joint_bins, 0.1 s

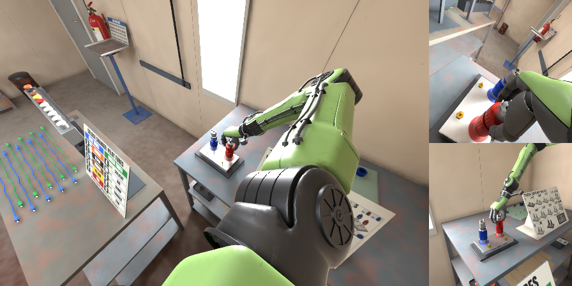R joints -53 90 90 -1 93, 362 -527 974, 0 1 -100, 100 -5 0, 38, tips 14 18 124, 24 71 125, 7 72 125, -10 42 57. Torso joints 877. Base. Head -52 50. Camera 96 -60 1628, 40 -51 -77, -79 -61 0

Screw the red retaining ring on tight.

126 130 133 114 138 63 128 128 128 128 128 128 128 128 128 128 129 127 128 128 128 128 128 128
